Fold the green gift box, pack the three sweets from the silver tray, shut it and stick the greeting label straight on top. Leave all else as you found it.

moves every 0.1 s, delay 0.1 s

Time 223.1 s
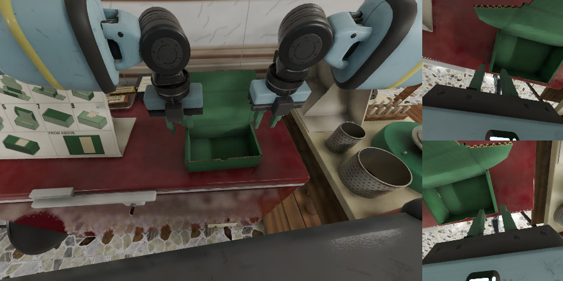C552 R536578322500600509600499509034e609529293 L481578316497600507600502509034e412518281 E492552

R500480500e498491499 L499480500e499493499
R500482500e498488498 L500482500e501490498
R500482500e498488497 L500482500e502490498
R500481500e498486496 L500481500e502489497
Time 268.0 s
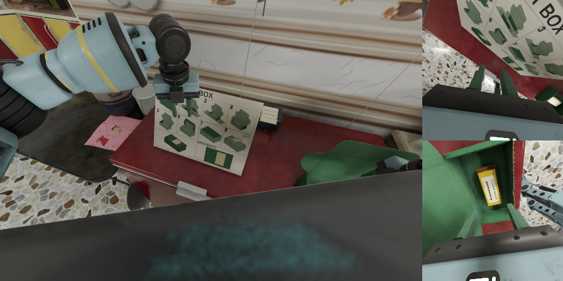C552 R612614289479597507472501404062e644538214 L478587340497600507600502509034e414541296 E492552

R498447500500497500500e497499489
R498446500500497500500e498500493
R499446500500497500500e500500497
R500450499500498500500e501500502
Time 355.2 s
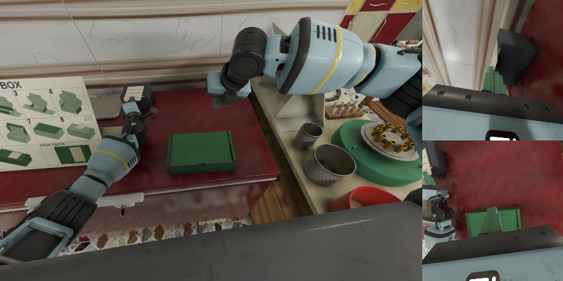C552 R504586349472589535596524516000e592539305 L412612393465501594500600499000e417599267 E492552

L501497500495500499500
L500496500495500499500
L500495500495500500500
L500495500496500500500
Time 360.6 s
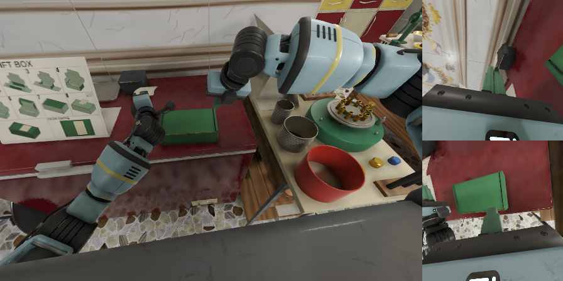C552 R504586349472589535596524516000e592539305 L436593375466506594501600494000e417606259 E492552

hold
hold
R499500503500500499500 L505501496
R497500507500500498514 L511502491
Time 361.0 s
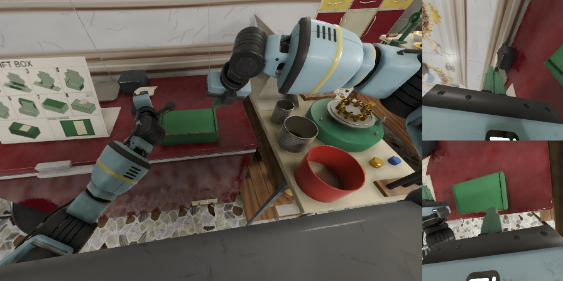C552 R504586350472590534596524516000e592539305 L436593375466506594501600494000e417606258 E492552

R495501511500501498508 L518502486
R494501513500501497504 L523501482
R494502514500501496500 L525502480501501500500
R494501515500501496503 L525502481
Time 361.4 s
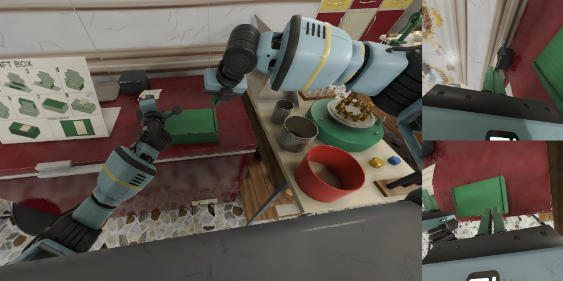C552 R502587354476591535597520515010e585538307 L445593368466506594501600494000e421610255 E492552

R492502514500501497500 L525503483
R491502513500501497504 L525503484
R491504512500502496500 L526504485500501501500
R490504511500502496504 L526504487
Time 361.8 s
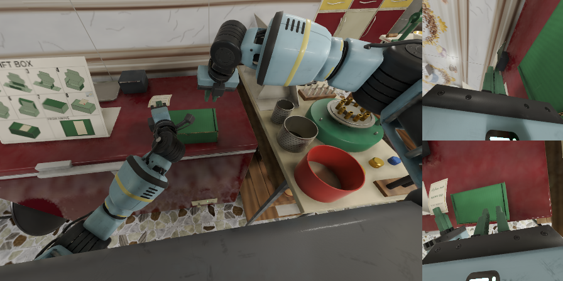C552 R498588361481592534598515513016e577538309 L456595360467505594501600495000e427613252 E492552

R489504510500501497500 L525505490
R489504509500501497504 L525506493
R489505508500501497500 L525506494501500500500e514501501
R488506508500501497503 L525505494
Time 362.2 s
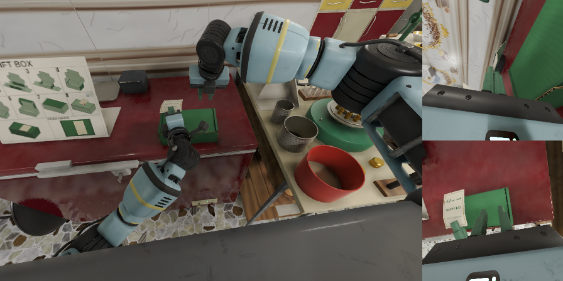C552 R494590365487593534599510511024e568539309 L467597356468505595500600495000e434615251 E492552

R488506507500501497500 L525504494500501500500
R488506506500501497504 L524505494
R487506505500501497500 L522507494500501500500
R486506505500501497503 L519507496
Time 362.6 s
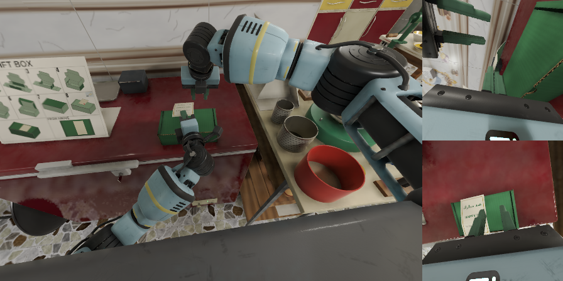C552 R488592368492594534599505509031e558540309 L478599354468504595500600496000e440615251 E492552

R486506505500501497500 L514507498
R488506504500500497500 L509506499
R491504503500500498500 L504505499
R494503502 L502504500
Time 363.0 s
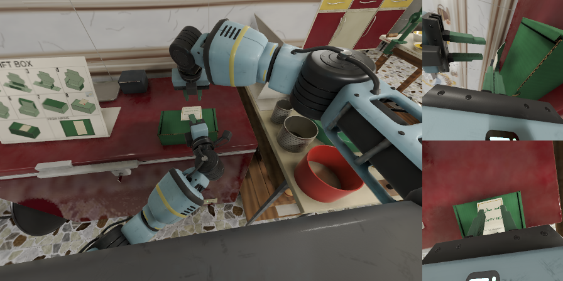C552 R483595370496594534600501509034e548541308 L483602353469504595500600496000e444615251 E492552

hold
R499500501501500500505
Re499496500
R500500500500500500497
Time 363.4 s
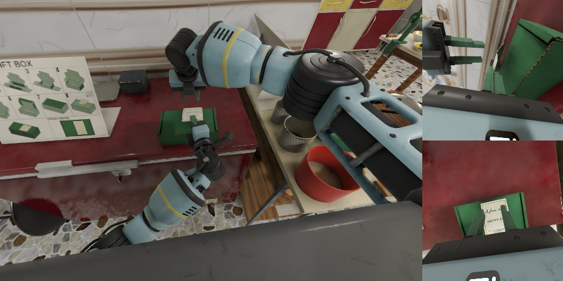C552 R482595370497594534600501508039e547541308 L483603353469504595500600496000e444615251 E492552

hold
hold
R500500500
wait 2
R500502501 L499501500
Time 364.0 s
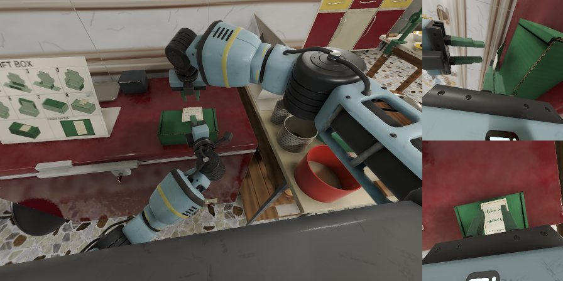C552 R482596370497594534600501508036e547541308 L483603353469504595500600496000e444615251 E492552

R500505502 L499503500500501500500
R500508502 L499505500
R500509503 L499505500
R500509503 L499505500
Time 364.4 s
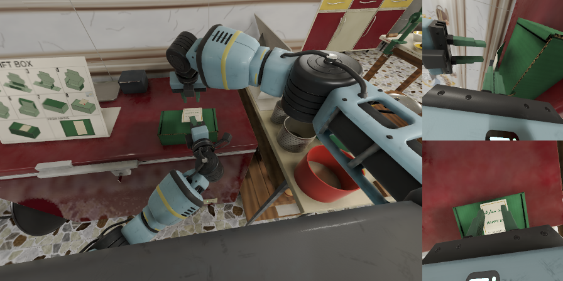C552 R482598371497594534600501508036e546543308 L483605353470504595500600496000e443616250 E492552

R501509502 L500506501
R501509502 L500506501
R501509503 L500505500
R500509503 L500505499
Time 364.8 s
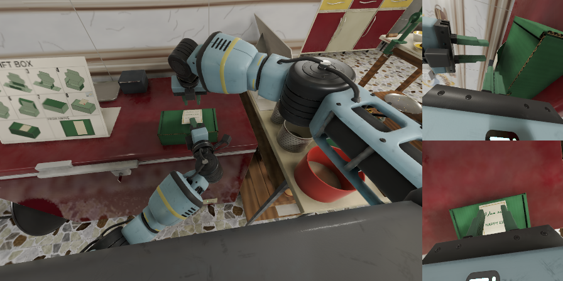C552 R482602372497594534600501508036e545545307 L483607353470504595500600496000e443616250 E492552

R499510502 L500504498
R500510501 L500504498
R501509501 L500504498
R501508502 L501505498
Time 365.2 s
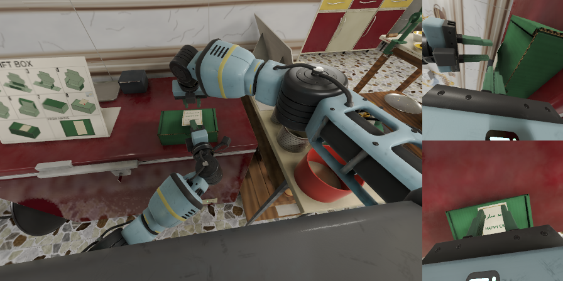C552 R482607373497594534600501508036e545547307 L483609352470504595500600496000e443616249 E492552

R499507503 L501505499
R499506502500500499500 L501504499
R500504501 L500502499
L500501499
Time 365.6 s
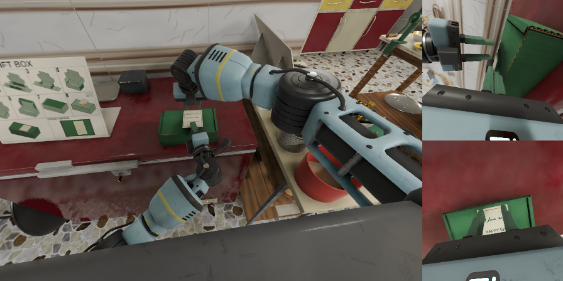C552 R482609374497594534600500508036e543549307 L483611352470504595500600496000e443617248 E492552

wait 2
R499501500
R499503500 L500500499
R499505500
R500506500 L500500499
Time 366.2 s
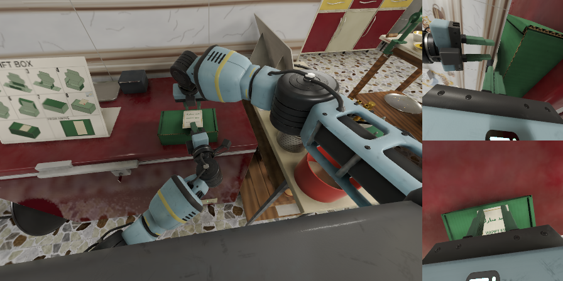C552 R482610374497594534600500508036e542550306 L483611351470504595500600496000e443617248 E492552

R500507500
R500507501
R499506500
R499505500
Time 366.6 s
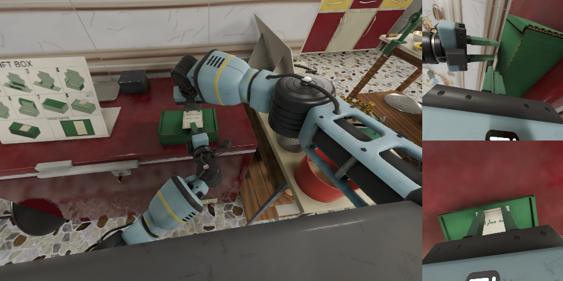C552 R482613374497594534600500508036e541551306 L483611351470504595500600496000e443617248 E492552

R500505500
R501505501
R501506501
hold
